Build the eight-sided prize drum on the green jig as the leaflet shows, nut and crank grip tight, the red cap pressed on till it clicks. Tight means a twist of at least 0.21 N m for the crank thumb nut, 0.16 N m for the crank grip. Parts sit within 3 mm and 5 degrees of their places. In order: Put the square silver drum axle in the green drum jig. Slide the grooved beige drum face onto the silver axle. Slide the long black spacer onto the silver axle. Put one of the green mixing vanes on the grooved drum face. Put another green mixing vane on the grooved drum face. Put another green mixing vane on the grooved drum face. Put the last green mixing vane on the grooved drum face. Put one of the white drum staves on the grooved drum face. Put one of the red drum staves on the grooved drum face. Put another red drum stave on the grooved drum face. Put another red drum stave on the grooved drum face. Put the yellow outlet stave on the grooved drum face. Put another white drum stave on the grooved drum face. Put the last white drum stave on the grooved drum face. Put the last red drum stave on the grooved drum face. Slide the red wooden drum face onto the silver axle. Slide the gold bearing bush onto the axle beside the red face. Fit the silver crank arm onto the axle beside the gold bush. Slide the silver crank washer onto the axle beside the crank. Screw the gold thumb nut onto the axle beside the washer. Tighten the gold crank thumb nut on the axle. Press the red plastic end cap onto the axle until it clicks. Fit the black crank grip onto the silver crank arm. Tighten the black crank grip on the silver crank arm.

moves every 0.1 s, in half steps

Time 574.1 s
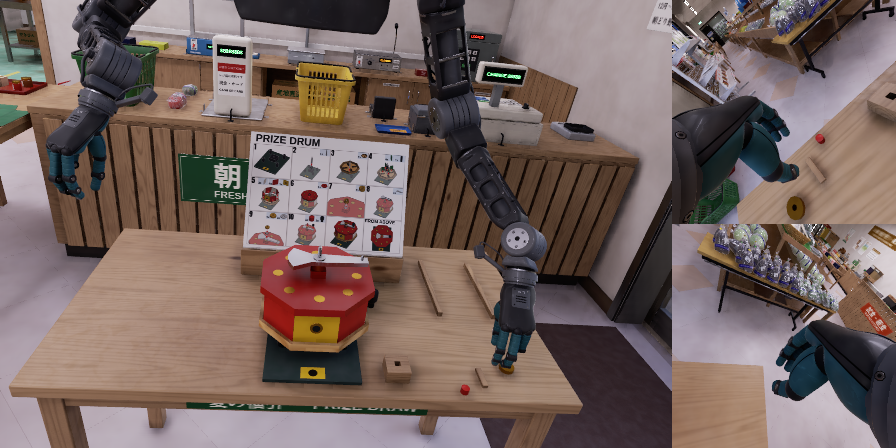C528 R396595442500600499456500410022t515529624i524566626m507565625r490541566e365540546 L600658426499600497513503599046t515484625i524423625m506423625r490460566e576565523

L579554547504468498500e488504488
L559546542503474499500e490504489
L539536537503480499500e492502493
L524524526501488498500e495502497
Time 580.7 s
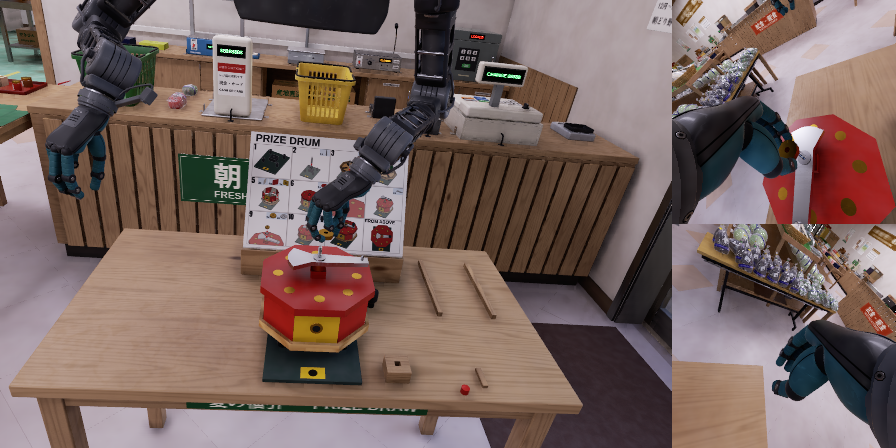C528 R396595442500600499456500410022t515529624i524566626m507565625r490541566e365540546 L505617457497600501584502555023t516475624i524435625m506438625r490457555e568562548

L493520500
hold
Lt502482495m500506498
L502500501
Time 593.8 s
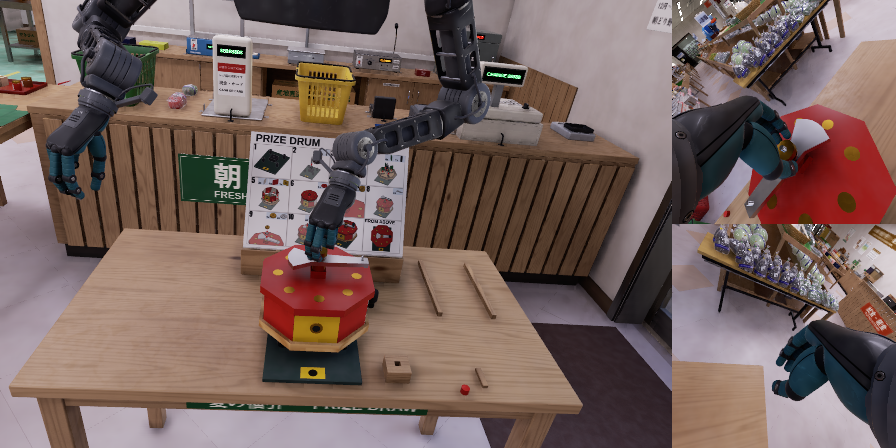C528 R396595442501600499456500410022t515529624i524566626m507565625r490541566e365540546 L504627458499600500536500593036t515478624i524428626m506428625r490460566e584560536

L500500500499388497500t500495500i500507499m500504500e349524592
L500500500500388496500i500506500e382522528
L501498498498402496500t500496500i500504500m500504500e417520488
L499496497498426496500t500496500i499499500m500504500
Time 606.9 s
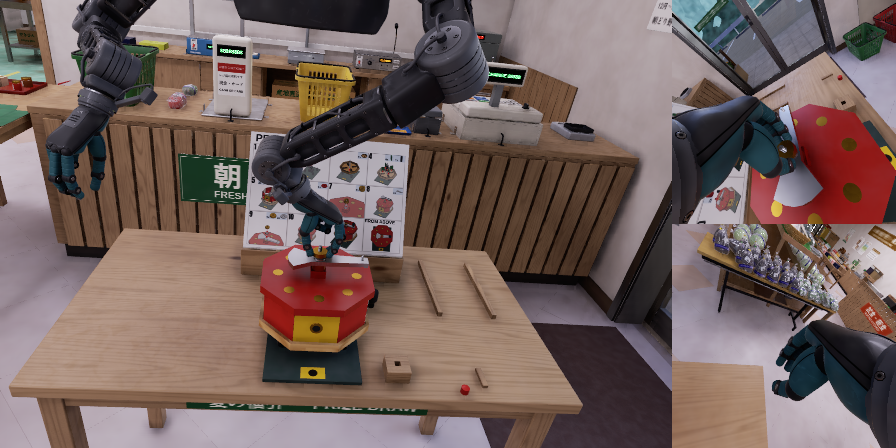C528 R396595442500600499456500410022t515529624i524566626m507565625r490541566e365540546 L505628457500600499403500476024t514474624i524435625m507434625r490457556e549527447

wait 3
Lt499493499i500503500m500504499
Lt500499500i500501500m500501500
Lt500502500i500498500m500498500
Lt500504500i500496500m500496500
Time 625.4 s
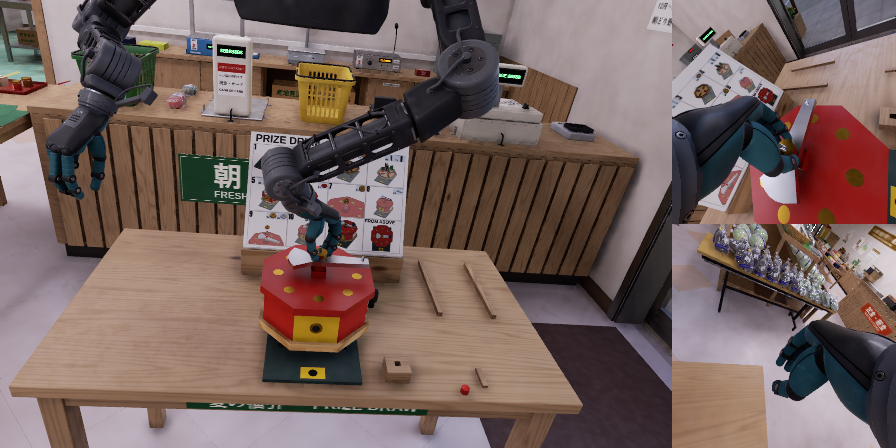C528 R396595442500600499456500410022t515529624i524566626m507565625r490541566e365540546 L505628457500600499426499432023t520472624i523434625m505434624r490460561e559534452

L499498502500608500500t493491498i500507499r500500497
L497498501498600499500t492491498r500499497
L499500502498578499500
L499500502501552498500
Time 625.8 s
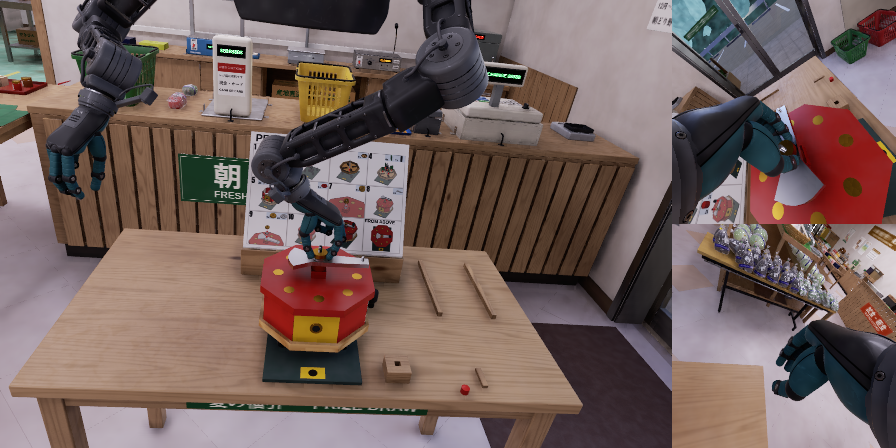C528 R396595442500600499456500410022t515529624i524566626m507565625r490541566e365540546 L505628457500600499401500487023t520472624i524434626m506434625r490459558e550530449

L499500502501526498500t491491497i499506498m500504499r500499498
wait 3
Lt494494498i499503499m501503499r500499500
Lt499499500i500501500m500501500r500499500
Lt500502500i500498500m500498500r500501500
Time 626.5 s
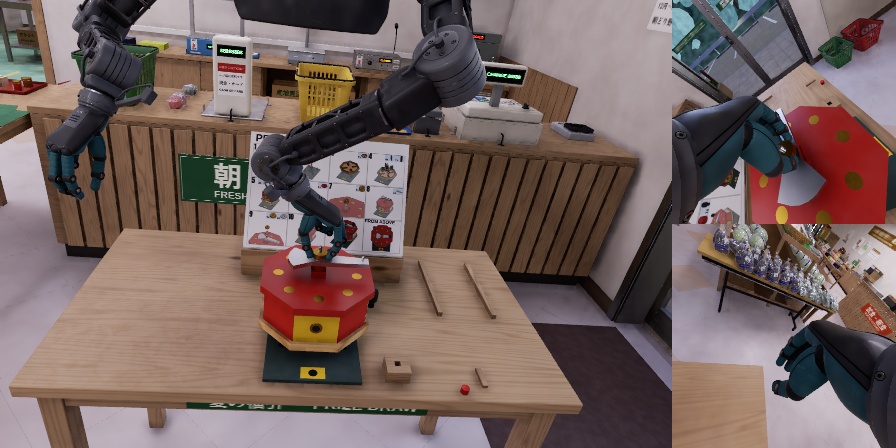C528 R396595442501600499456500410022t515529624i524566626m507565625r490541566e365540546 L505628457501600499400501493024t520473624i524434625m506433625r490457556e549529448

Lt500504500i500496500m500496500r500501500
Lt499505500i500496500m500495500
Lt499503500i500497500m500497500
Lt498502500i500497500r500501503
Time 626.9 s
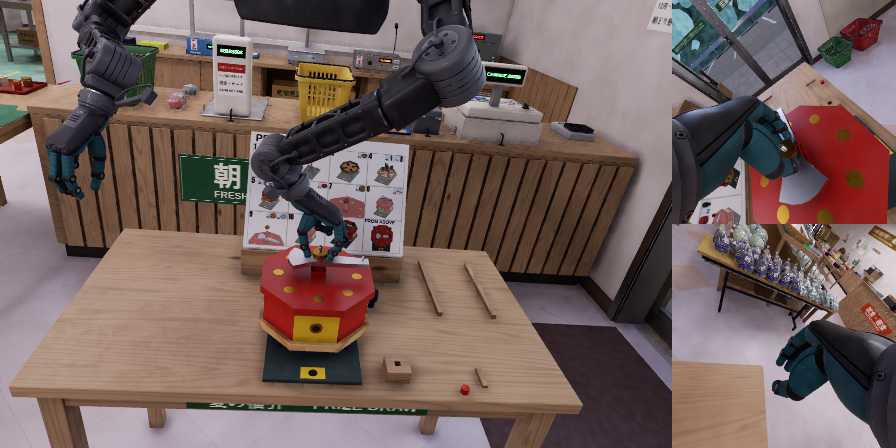C528 R396595442500600499456500410022t515529624i524566626m507565625r490541566e365540546 L505628457501600499400501494033t520477624i524430626m506428625r490458556e549529448

Lt497501500r500501505
L500500500500496500500t497501500m500499500r500501507
L500498500500482500500r500501506
L500498500500460500500t498501500r500500504
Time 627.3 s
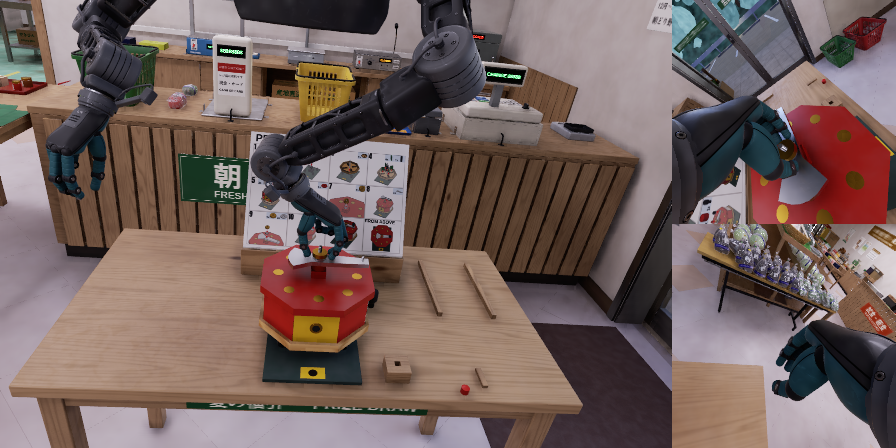C528 R396595442500600499456500410022t515529624i524566626m507565625r490541566e365540546 L505628457501600499401501489036t516478624i524428626m506428625r490460563e549530448

L501500498500432500500r500500502
L501502498500408500500r500500501e537518512
L501500498500396500500r500500501
L501500498500394500500
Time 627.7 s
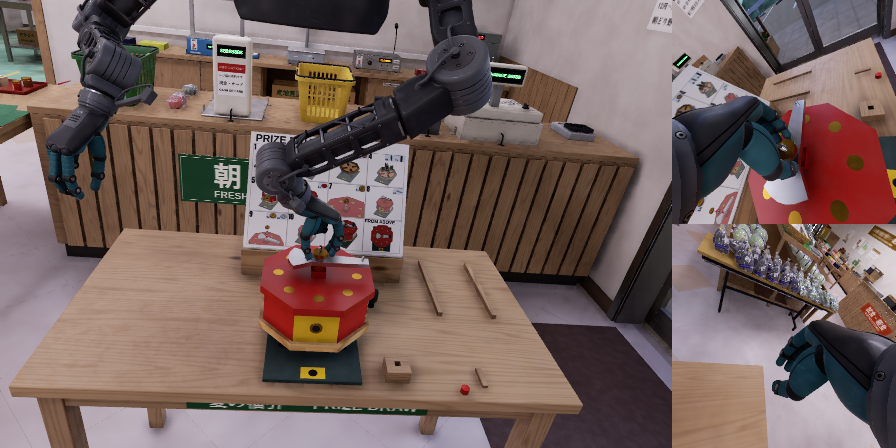C528 R396595442501600499456500410022t515529624i524566626m507565625r490541566e365540546 L505628457501600499423500436036t515479624i524428626m506427625r490460565e556533451

L502500501500394500500
L502500501500392500500e572510524
L500500500499392502500
L501500498499394502500
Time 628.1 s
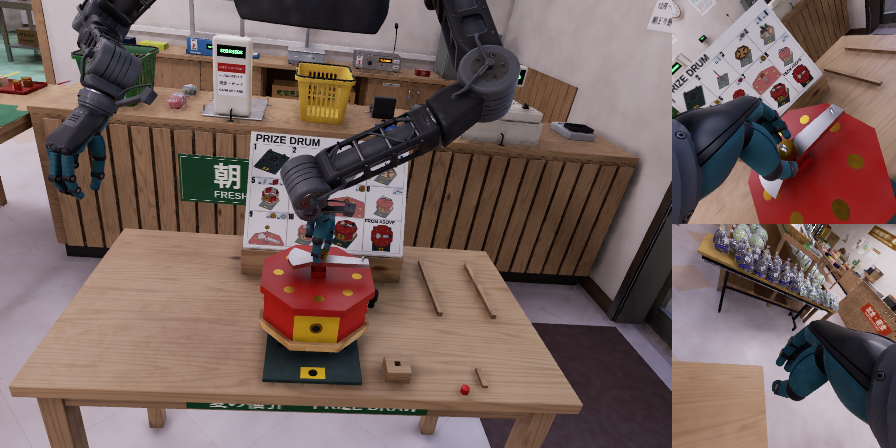C528 R396595442501600499456500410022t515529624i524566626m507565625r490541566e365540546 L505628457501600499488499401036t515479624i524428626m506427625r490460566e570536456

L502502501502396501500
L502500501502404501500t500496500i500506500m501505500e579500539
L500500500499426502500
L500498500499452502500t500496500i500506500m500505500
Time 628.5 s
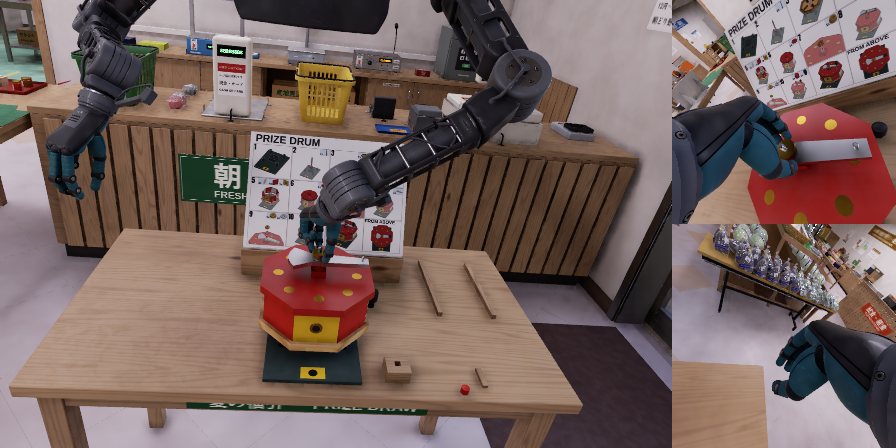C528 R396596442501600499456500410022t515529624i524566626m507565625r490541566e365540546 L505628457501600500551499414030t515476624i524432626m507431625r490460566e585537464

L499500502499478502500t500496500i499501500m500501500
hold
Lt500497501
L498500499500508500500t500494499i499506499m500505499
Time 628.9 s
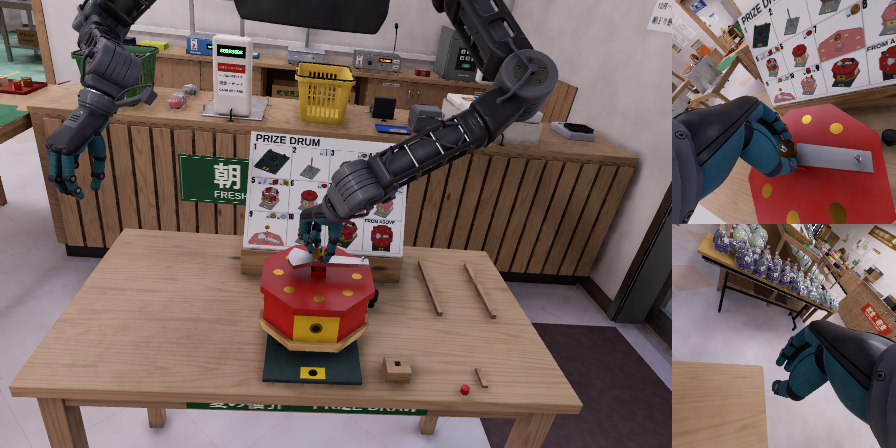C528 R396595442501600499456500410022t515529624i524566626m507565625r490541566e365540546 L505628458501600500559499420027t515474624i524432626m507431626r490460566e588537465

L500500500500532500500t501483495i499512497m499510496r500500497
L500500500500554500500t502474490i498517495m499515494
L501500498500566500500t502473489r500500497
L501500498500568500500t500472490i498517495m500514495r500500497
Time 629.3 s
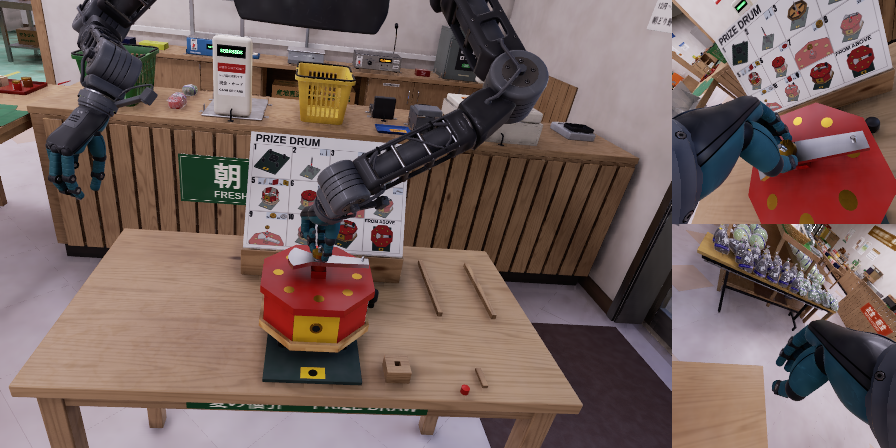C528 R396595442500600499456500410022t515529624i524566626m507565625r490541566e365540546 L505628457500600500532499405021t519471624i524435626m505435625r490460563e581537461

L503500499500568500500t497473490e445492468
L503498499498568499500i498517494r500500497
L503500499498568499500t494473489r500499497
L501500498501570498500
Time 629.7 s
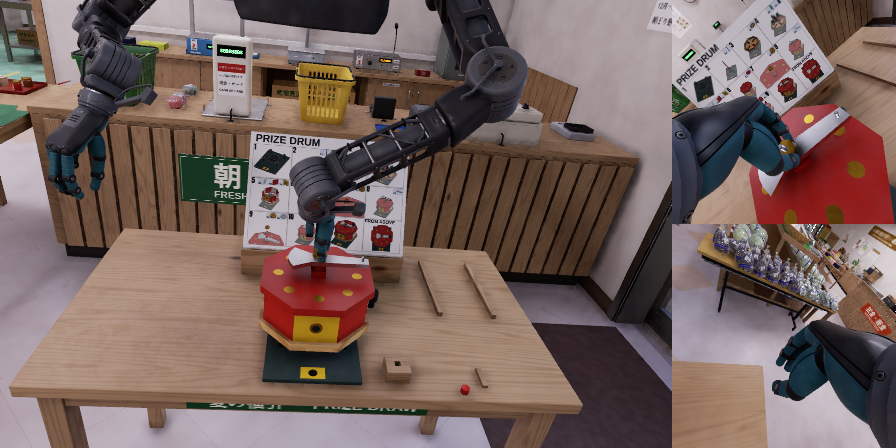C528 R396595442500600499456500410022t515529624i524566626m507565625r490541566e365540546 L505628457500600499485499401020t522471624i524435626m505436625r490459559e570536456

L502500497501570498500t492473489r500499497
L499498497498560499500
L501498498498536499500t490474489r500499498
hold
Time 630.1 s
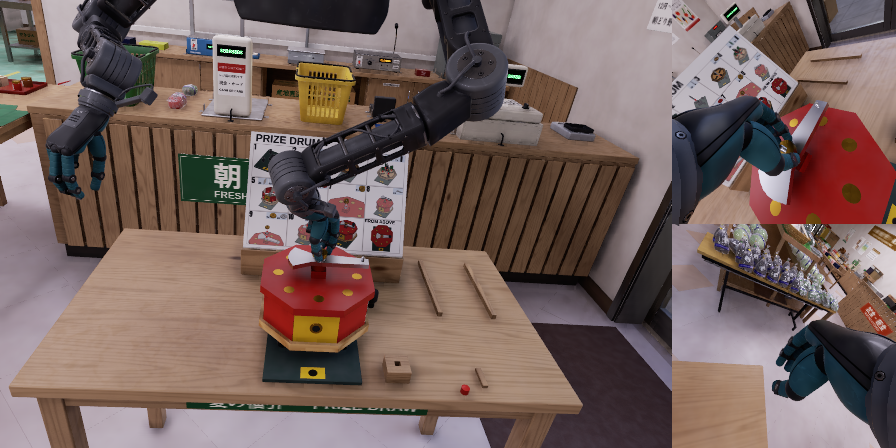C528 R396596442500600499456500410022t515529624i524566626m507565625r490541566e365540546 L505628457501600499449500414020t522470624i524435625m505436625r490458556e562535453

L499498497500504500500t488474489i498516495r500499499
hold
hold
L498500499500520500500t488474490i497512496
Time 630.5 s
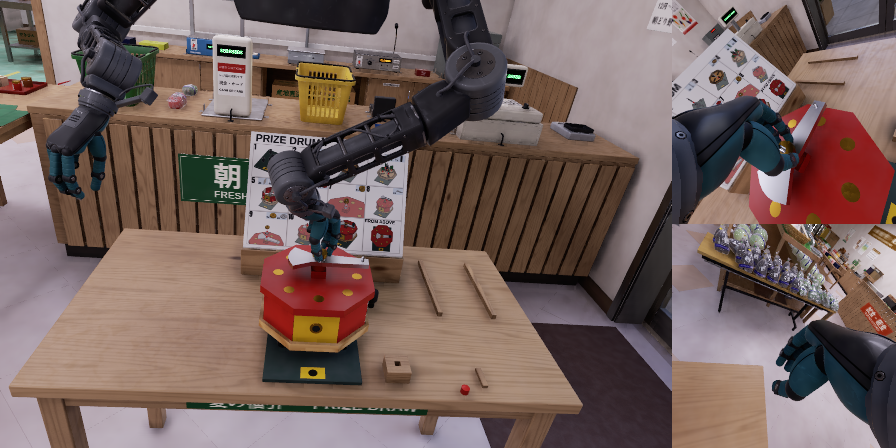C528 R396596442501600499456500410022t515529624i524566626m507565625r490541566e365540546 L506628457501600499448500414019t521470624i525438625m505434625r490457555e562535453

L497500501500544500500e472488488
L496498500500544500500t487474489m501515494
L494498503
Lt489477490i499507498m500517493
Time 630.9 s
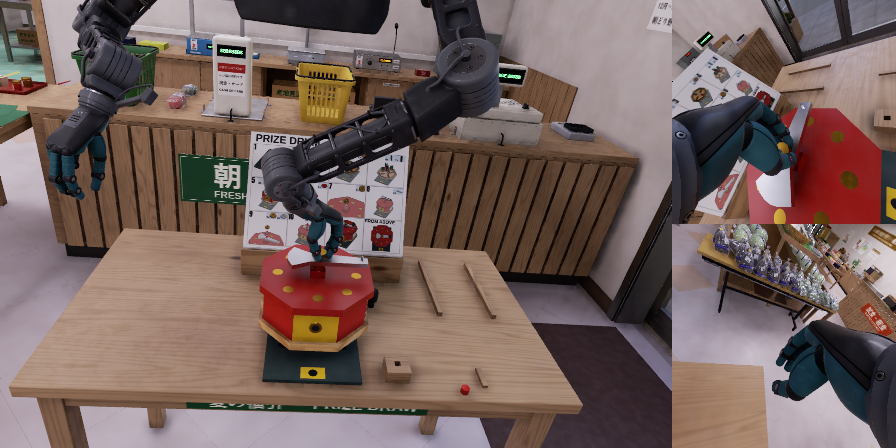C528 R396595442501600499456500410022t515529624i524566626m507565625r490541566e365540546 L506628456501600499431500428015t518467623i524442624m506433626r490457555e558533451

hold
hold
L490500508501528503500i499503499
L490500508501548503500
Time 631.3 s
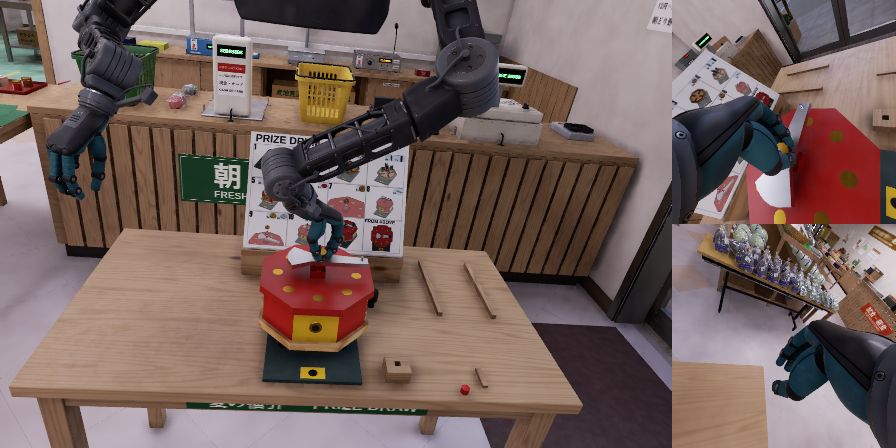C528 R396595442501600499456500410022t515529624i524566626m507565625r490541566e365540546 L506628456502600499430500429014t517467623i524444624m506433626r490457555e557533451

L489500510501540503500
L492500509500518500500t488479490i499501499m500519492
Lt501478491i498508497m499519493
L490500513
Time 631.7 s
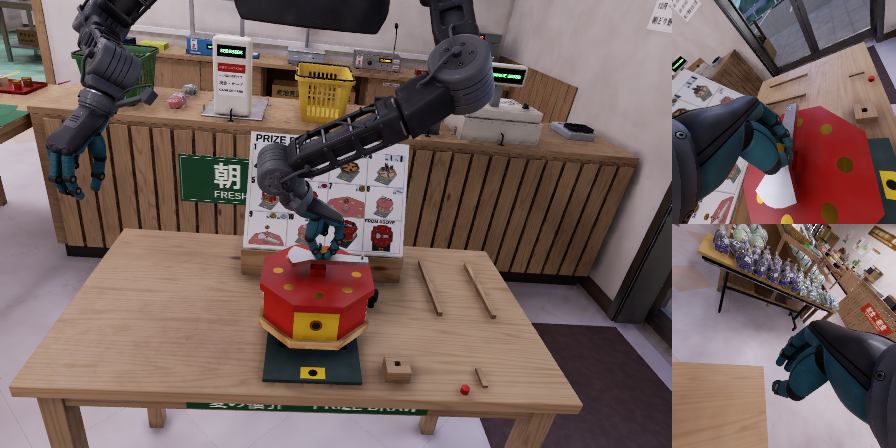C528 R396595442501600499456500410022t515529624i524566626m507565625r490541566e365540546 L506628455502600498416500446006t517461622i522448622m507433626r490457555e555532450

hold
Li500504499m499518493
Lt498487494i500503499m499516494r500500501
Lt496500500i501493502m499507497r500501504
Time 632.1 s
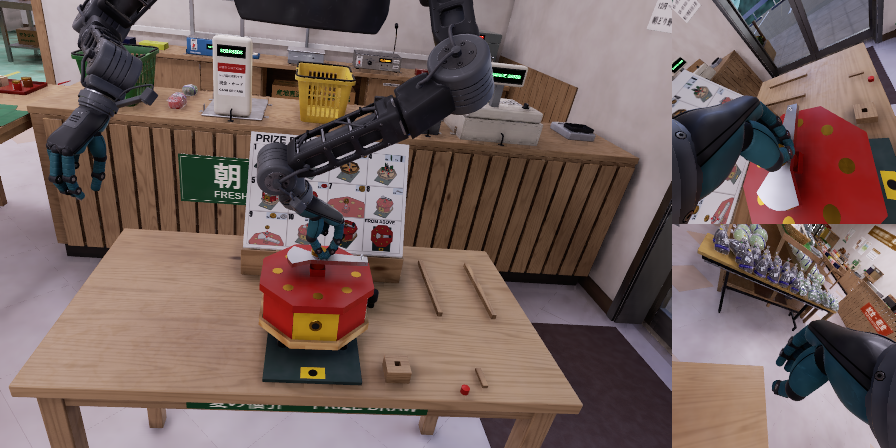C528 R397595442501600499456500410022t515529624i524566626m507565625r490541566e365540546 L506628455502600498415501447001t521457621i523448623m507435626r490457556e555532450

Lt495517503i502485502m499495499r500501505
Lt494524503i501483502m500490499r500503507
Lt493525503i500483502m500490500r500502507
Lt494518501m500493500r500501505
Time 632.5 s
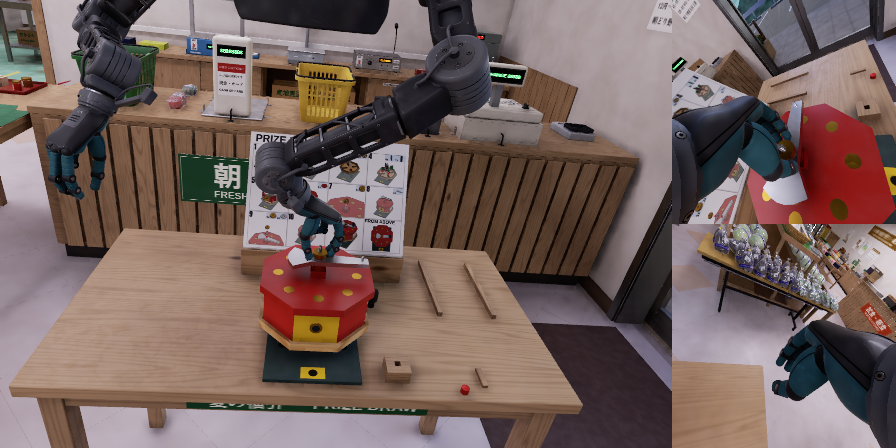C528 R396595442500600499456500410022t515529624i524566626m507565625r490541566e365540546 L505628457501600499415500447040t515481624i524428626m506425625r490460564e554533450

Lt499505500i500494500m500498500
Lt501499500m500501500
Lt501496500
hold
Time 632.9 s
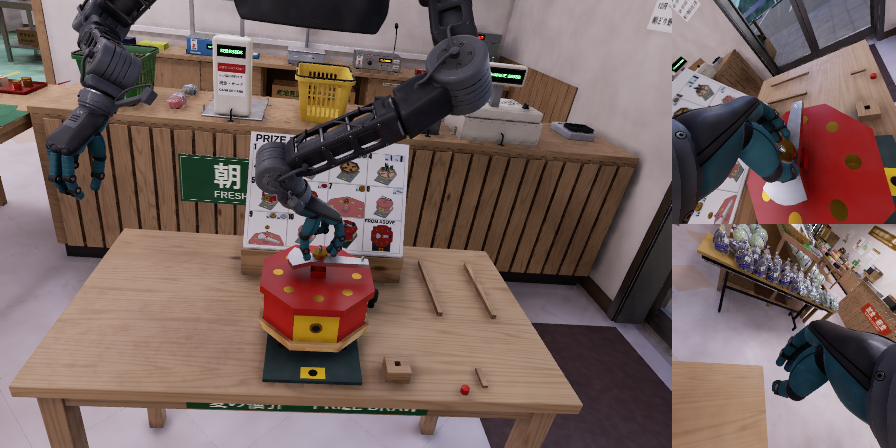C528 R396595442501600499456500410022t515529624i524566626m507565625r490541566e365540546 L505628457501600499416500446043t515482624i524425625m506425625r490460566e554533451

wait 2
Lt500497500i500501500m500501500
Lt501488498i499506499m500506498r500500499
Lt500496500i500502500m500502500r500500501
Lt501487497i499507499m500507498r500500498
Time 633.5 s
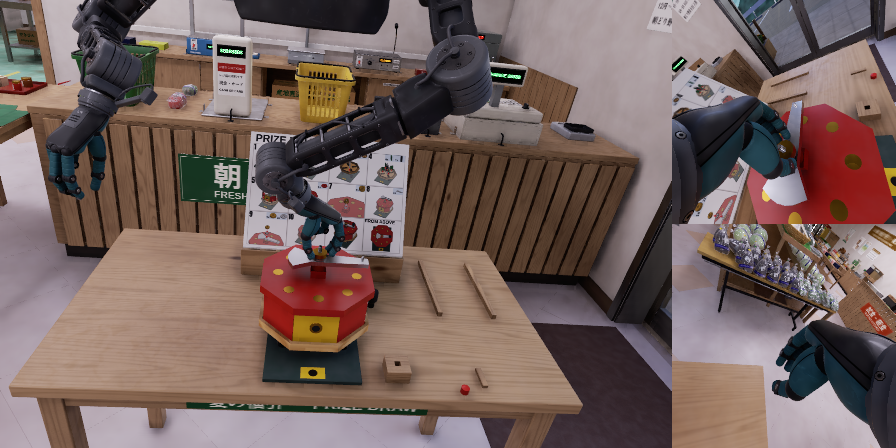C528 R396595442500600499456500410022t515529624i524566626m507565625r490541566e365540546 L505628457501600499416500446032t515475624i523428625m506428625r490460566e554533451

L500500500500494500500t499504501i500499501m500499501r500500501
L499500502500478500500
L500500504500454500500t499507501
L499500502500426500500
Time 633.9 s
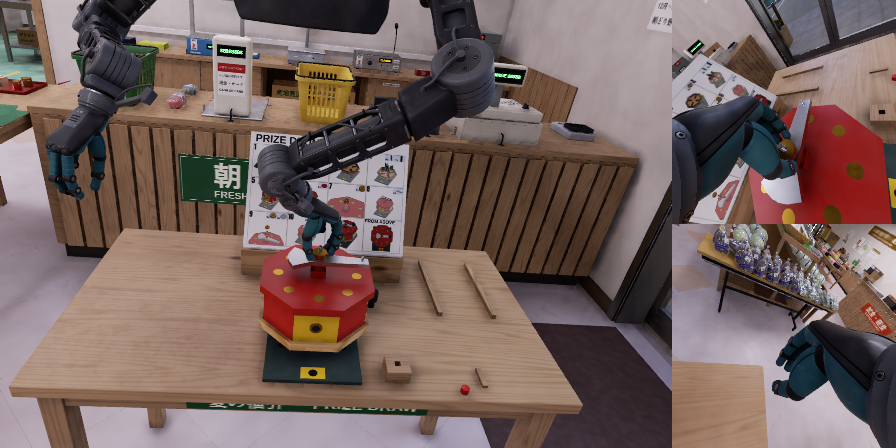C528 R396595442501600499456500410022t515529624i524566626m507565625r490541566e365540546 L505628457501600499429500429036t515479624i523428626m506428625r490460566e557534451

L500500500500406500500t500501500e557512517
L503500499500398500500
L503500499501408503500t500494500i500506500m500505500
L500500500501430503500
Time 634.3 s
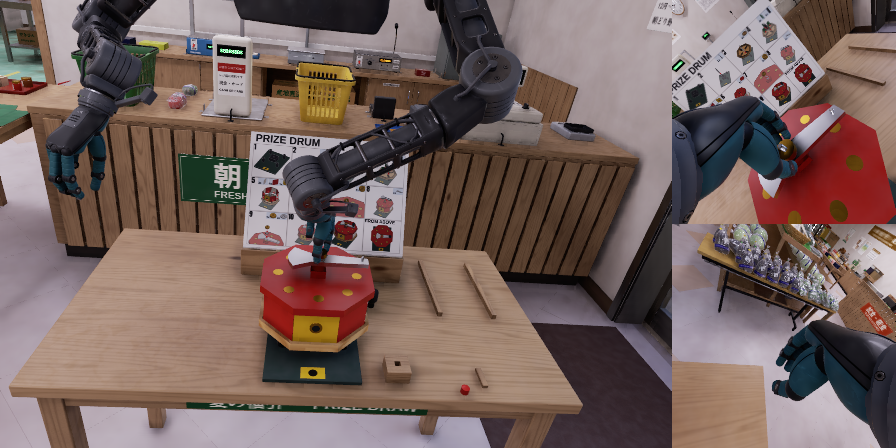C528 R396595442501600499456500410022t515529624i524566626m507565625r490541566e365540546 L505628457501600499481499402034t515478624i523429626m506429625r490460566e569536456

L500500500500458500500i500507500m500505500
L498500499500482500500t500496500i500507500m500501500
Lt501500500i500502500
Lt501491498i499506498m500505498r500500499
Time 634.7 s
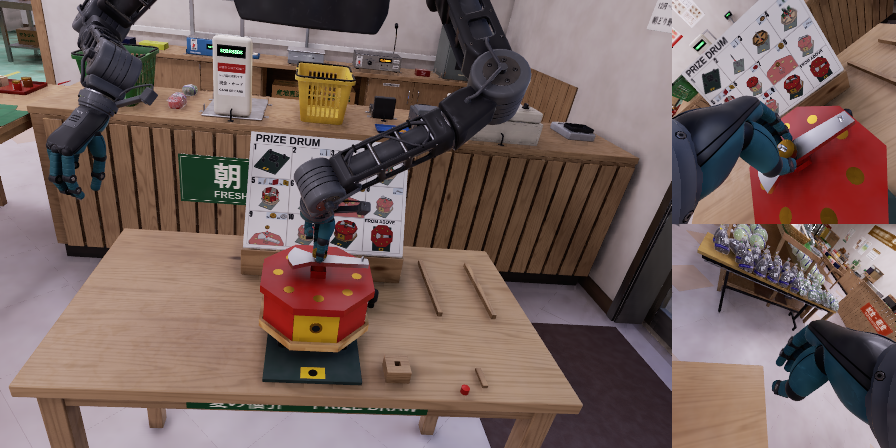C528 R396596442501600499456500410022t515529624i524566626m507565625r490541566e365540546 L505628457501600500501500400026t515474624i524434626m506431626r490460566e573537458

L498500499500510500500t502480494i498511496m499511496r500500497e491494492
L501500498500530500500t503472489i498516494m499515494e476492486
L499500497500546500500r500500497
L501500498500554500500t502473490i498516495m500514495r500500497
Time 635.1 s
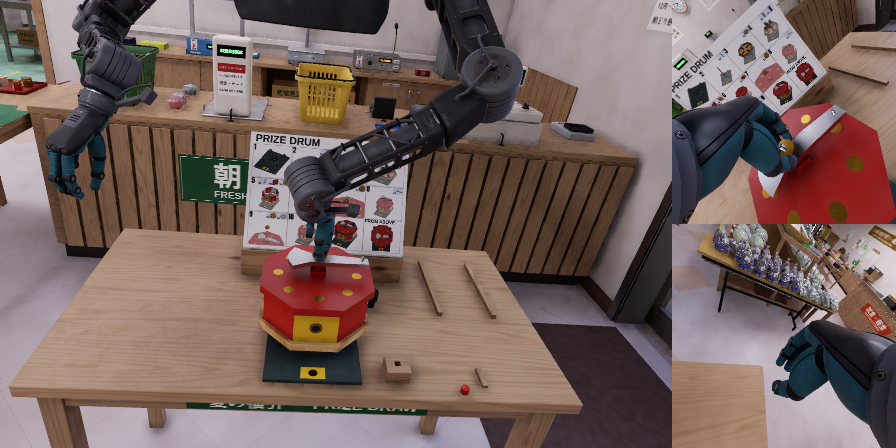C528 R396595442500600499456500410022t515529624i524566626m507565625r490541566e365540546 L505628457501600500479500402021t519471624i524435625m505434625r490460563e569536456

L503498499500556500500
L504498498500556500500t497474490r500500497
L504500498498546499500
L503500495498526499500t492474490i497517494r500499497
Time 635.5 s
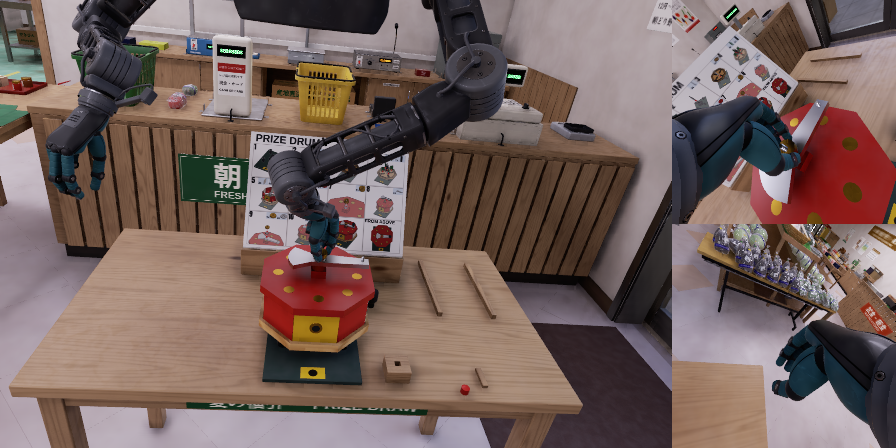C528 R396595442500600499456500410022t515529624i524566626m507565625r490541566e365540546 L505628457500600499448500415020t524470624i524434626m505436624r490460559e563535454

Lt490474490r500499497
hold
Lt488474490i499518494m501510496r500499498
L502500497500504500500t487474490
L502500497500524500500
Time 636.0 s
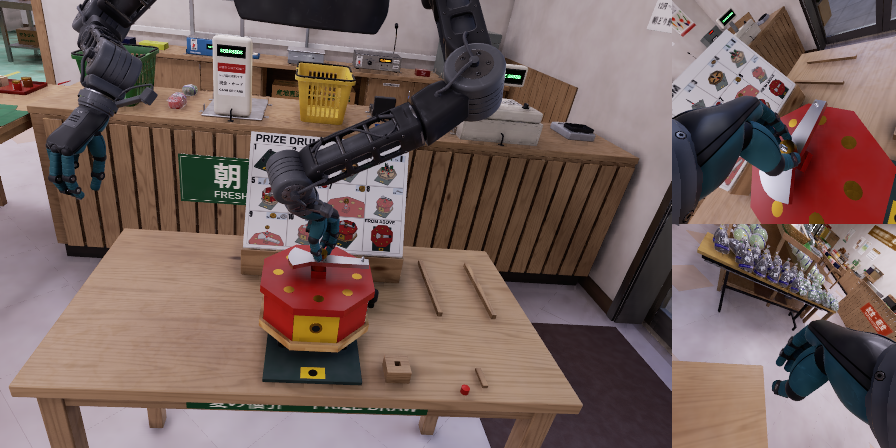C528 R396596442500600499456500410022t515529624i524566626m507565625r490541566e365540546 L505628457500600500446500416020t523470624i523434626m505436625r490458556e562535453

L502500497498546499500t485474489i498517494r500499500e470488487
L499500497500542500500i498515495m501513494
L494498503i498508497m500516493
hold
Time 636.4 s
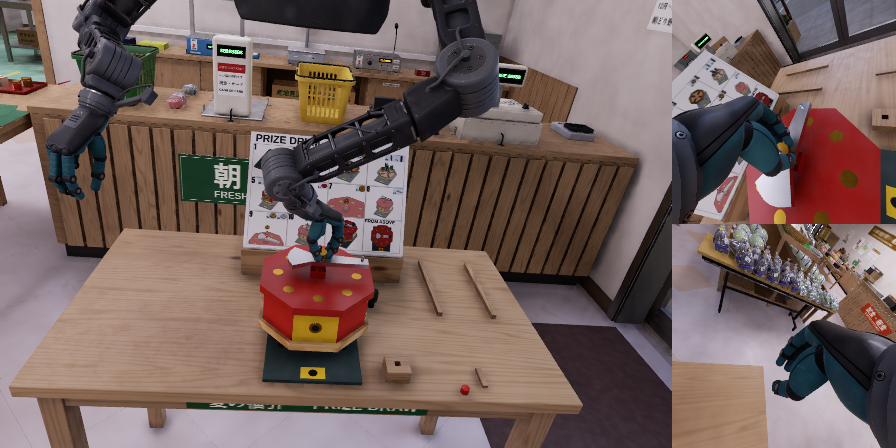C528 R396596442501600499456500410022t515529624i524566626m507565625r490541566e365540546 L506628456501600499429500429015t517468623i523443623m506433625r490457556e558534451

Lt491477491i499504499
hold
L490500508499514502500
L490500508501536503500
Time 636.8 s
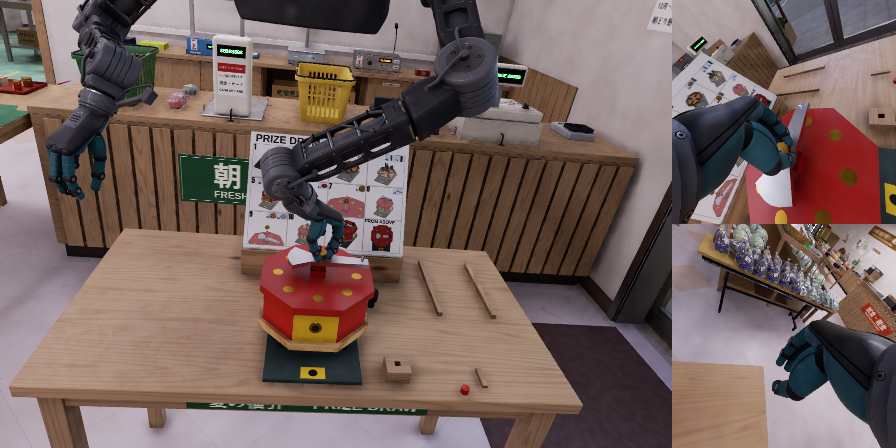C528 R397595442501600499456500410022t515529624i524566626m507565625r490541566e365540546 L506628455501600498425500434014t517467623i523443624m506432626r490457556e558533451

L489500510502544501500t490478490m500518492
L491500511502530501500
Lt499478491i498507497m500516494
L491500511t502478491i499507497m499518493
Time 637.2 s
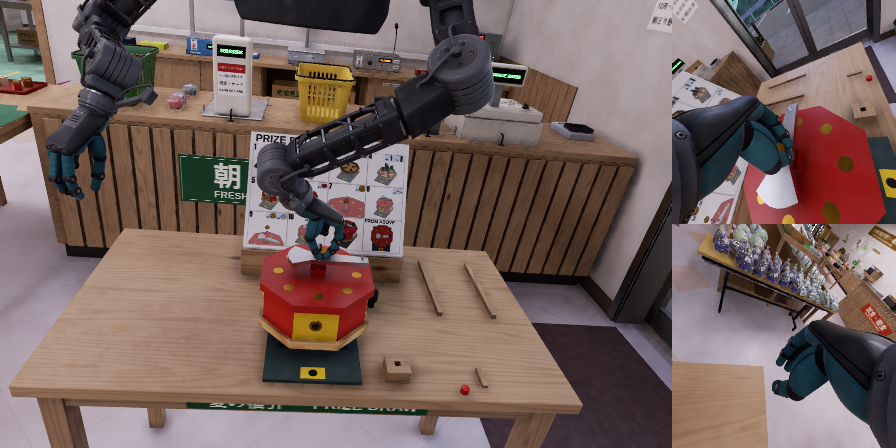C528 R396595442501600499456500410022t515529624i524566626m507565625r490541566e365540546 L506628455501600498415500448007t517462622i522447622m507432625r490457556e555532450

hold
L491498511t498485494i500504499m499517494
L491492511t496494498i500500501m499513496
L491484511t495499500i500498502m499511497
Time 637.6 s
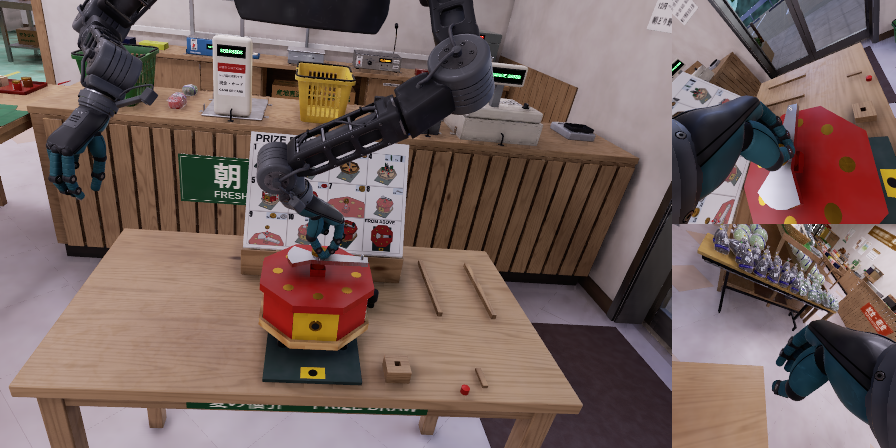C528 R396595442501600499456500410022t515529624i524566626m507565625r490541566e365540546 L506628455501600499414500448000t522456621i522449622m507434626r490457556e555532450

L492474509t495501501i500496502m499510497
L492468509t494502500i500496501m499508497
L493470508t494500500i500500501m499508497
L496476502t497501500i501500500m500503499
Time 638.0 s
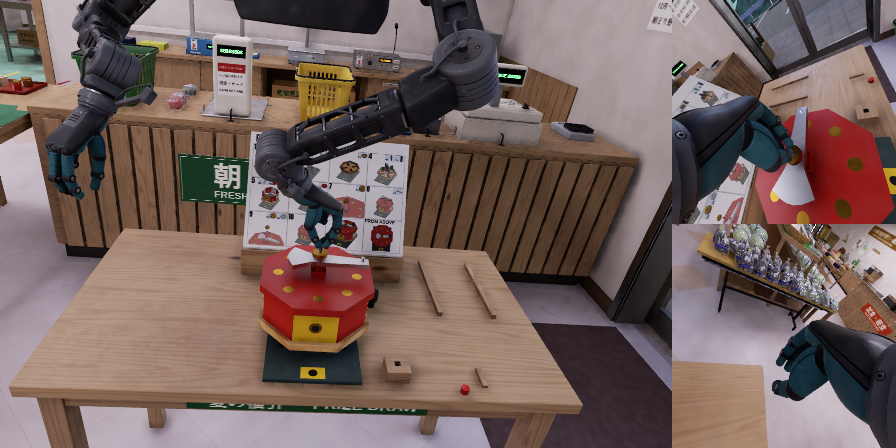C528 R396595442500600499456500410022t515529624i524566626m507565625r490541566e365540546 L505622457500600499414500448000t516459622i523445624m506443623r490457556e557530449

L501486498t499505502i501497501m500497501r500501502
Lt499514502i501487501m500488502r500501505
Lt499520502i500481501m500483502r500501505
Lt500517501i500484500m500486501r500501506
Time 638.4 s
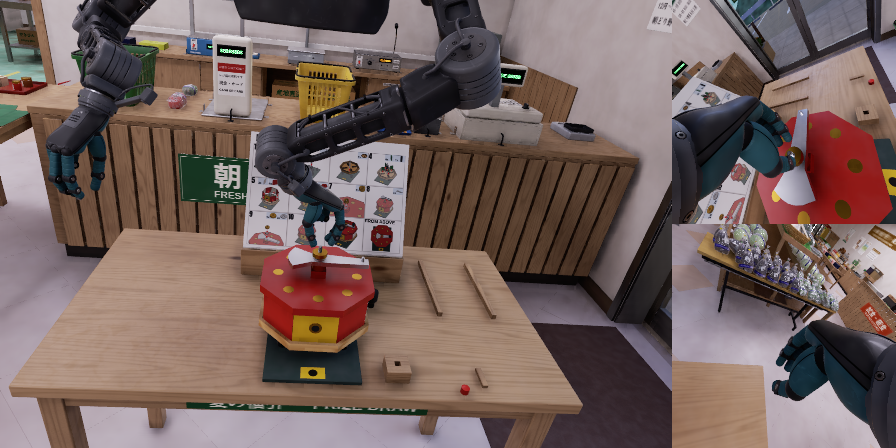C528 R396596442501600499456500410022t515529624i524566626m507565625r490541566e365540546 L505621457501600499415500448030t515475624i524431625m506429625r490458561e557529449

Lr500501505
Lr500501504
hold
hold
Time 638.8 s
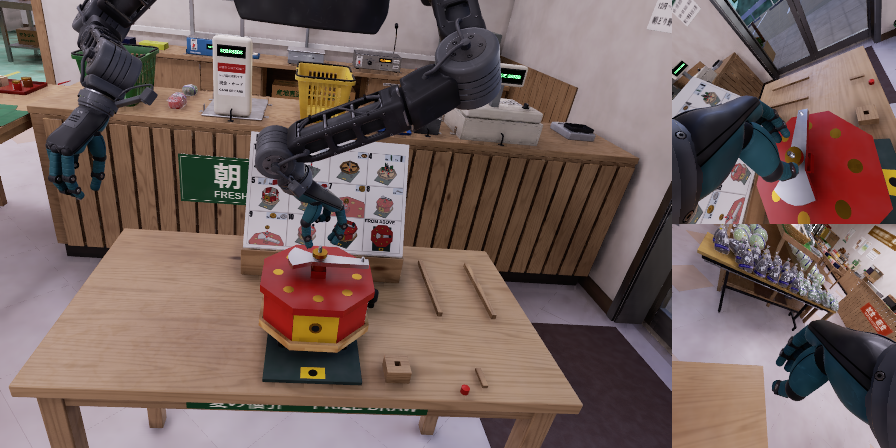C528 R396595442500600499456500410022t515529624i524566626m507565625r490541566e365540546 L505621457501600499415500448041t515481624i524425625m506425625r490460566e557529449

L499508502
L501516503
L501524503
L500528500
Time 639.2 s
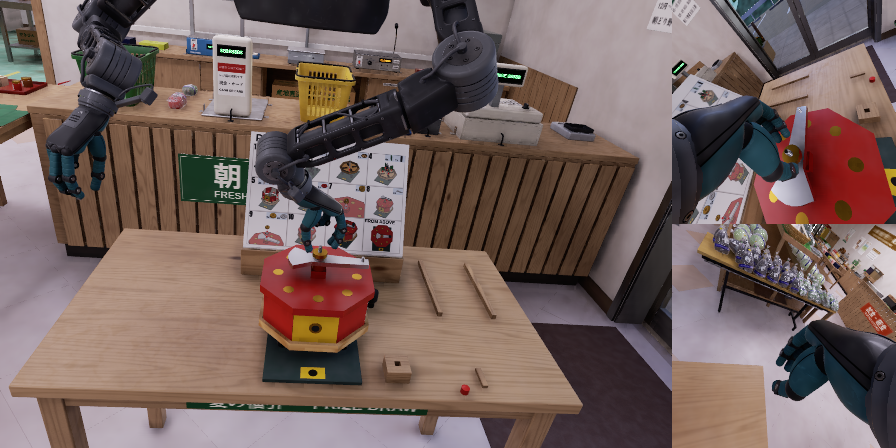C528 R396595442500600499456500410022t515529624i524566626m507565625r490541566e365540546 L505623457501600499415500448041t515481624i524425625m506425625r490460566e556531450

L499528502
L499524502
L499514502
hold
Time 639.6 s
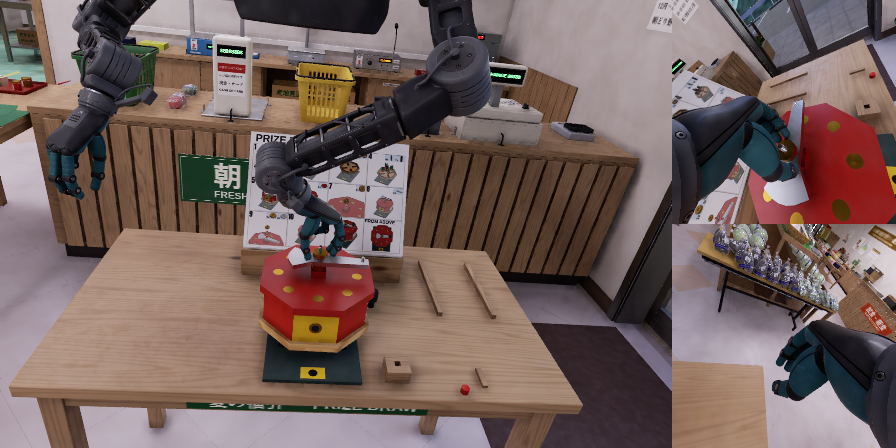C528 R396595442500600499456500410022t515529624i524566626m507565625r490541566e365540546 L505628457501600499415500448041t515481624i524425625m506425625r490460566e555533451

hold
hold
L500490500t500495500i500504500m500505500
L500478500e506484490
L501458498i500504500
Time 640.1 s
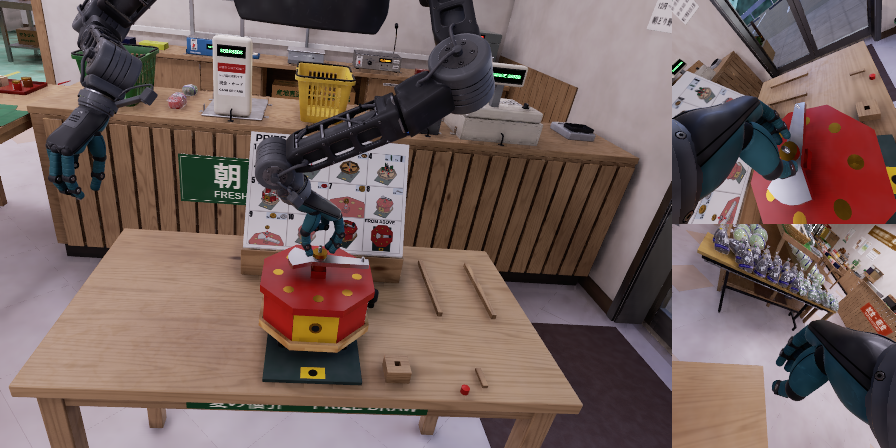C528 R396596442501600499456500410022t515529624i524566626m507565625r490541566e365540546 L505625457500600499415500448033t515477624i524429625m506429625r490460566e555532450

L501444498t500497500i500501500
L500434500t500497499i500501500m500501499r500500498
L499436502t500499500m500501500r500501500
L500450500t500498500i500501500m500502500r500500499
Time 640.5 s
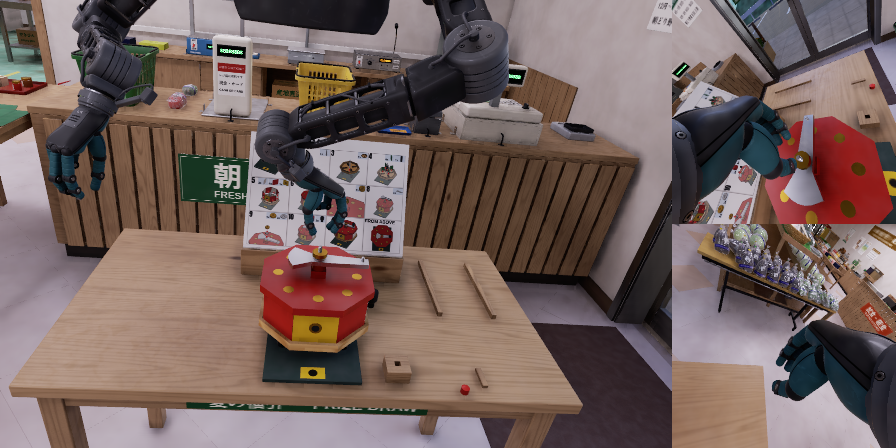C528 R396595442501600499456500410022t515529624i524566626m507565625r490541566e365540546 L505612457500600499415500448030t515475624i524430625m506430625r490460565e559526447

L500468500t500500501i500499500m500501500r500500501
L500486500t500502500i500500501m500499500
Lm500499500r500500501
L500500500i500501500
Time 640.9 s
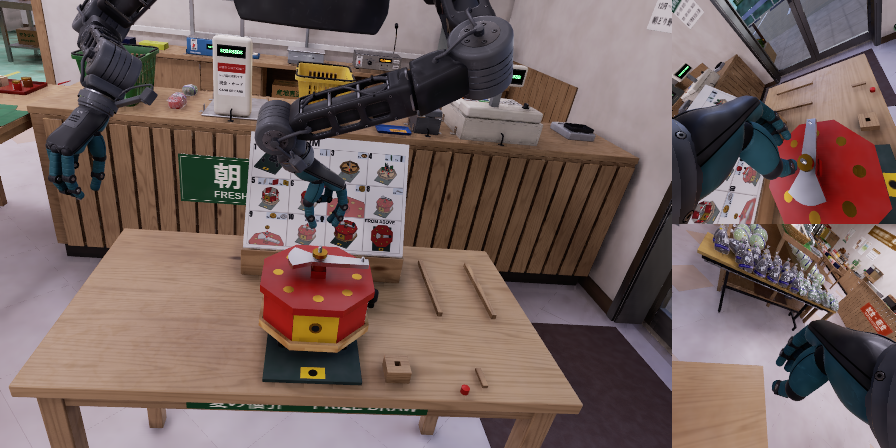C528 R396595442500600499456500410022t515529624i524566626m507565625r490541566e365540546 L505610457501600499415500448031t515477624i524430626m506430625r490460566e560524446

hold
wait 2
L494502499499496502500
L482504499499488506500
L470508496498478511500
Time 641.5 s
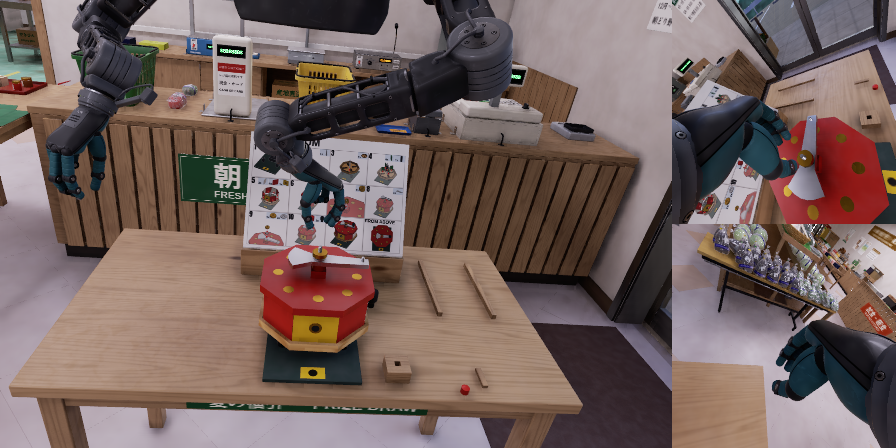C528 R396595442500600499456500410022t515529624i524566626m507565625r490541566e365540546 L502610457498600499418497443031t515477624i524430625m506430625r490460566e560525447

L458510492498470515500
L450512487498460520500e510528518
L441512482498450522500e515534523
L439514473500440523500e516540528
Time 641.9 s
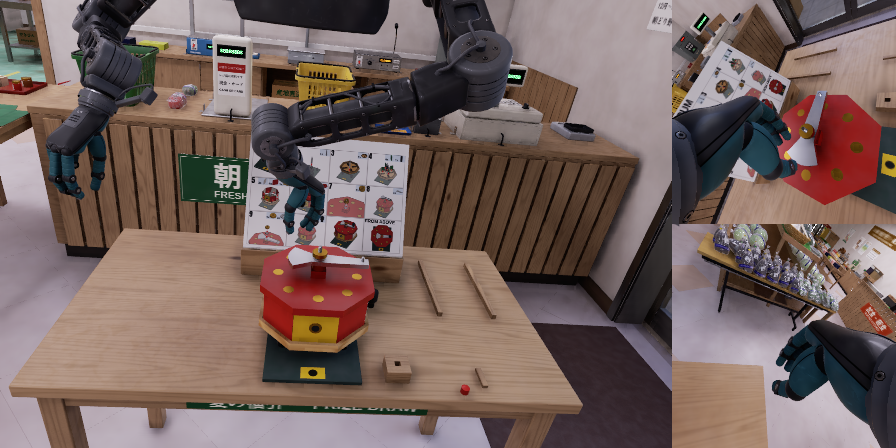C528 R396596442500600499456500410022t515529624i524566626m507565625r490541566e365540546 L491613454486599495439487422031t515477624i524430625m506430625r490460566e561530450

L439512462501432526500e518542532
L443514450504422525500e523544536
L453518438506414525500e523546539
L466522424510406522500e525548545
